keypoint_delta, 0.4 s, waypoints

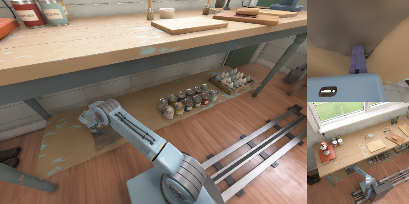R -433 798 467, 0 100 0, -38 0 -93, 0. Base. Camera 1015, 0 70 71, 100 0 0

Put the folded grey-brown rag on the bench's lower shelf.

R483492507501500504498500496 B500500500
